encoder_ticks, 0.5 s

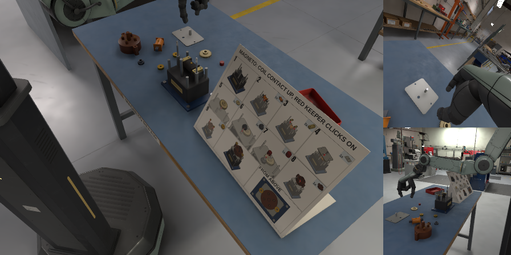R joints 39 17 80 7 -60 -10, 586 -352 139, 2 1 -100, 86 -50 1, 31, tips 19 22 148, 20 91 150, 8 52 89, -14 48 80. Torso joints 830. Base. Camera -461 -545 738, 63 12 -77, 17 -99 -2
2489,2237,2957,2128,1367,1938,31,19,22,148,20,91,150,8,52,89,-14,48,80,830,0,0,2048

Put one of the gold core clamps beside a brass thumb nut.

2604,2134,3148,2145,1272,1905,31,19,21,148,20,91,150,8,53,89,-14,48,80,830,0,0,2048
